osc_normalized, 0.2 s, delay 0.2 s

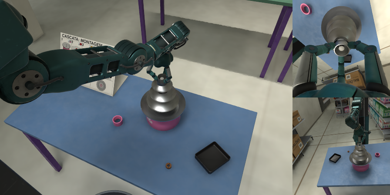R 587 -109 1032, 0 0 -100, 45 -89 0, 37, tips 0 -26 151, 25 14 152, -23 13 151. Camera -120 -413 1781, 57 32 -75, 42 -91 -7

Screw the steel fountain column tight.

[0.002, 0.002, -0.005, -0.001, -0.001, -0.385, 0.71, 0.000, 0.028, -0.018, -0.037, -0.022, -0.034, 0.034, -0.015, -0.032]
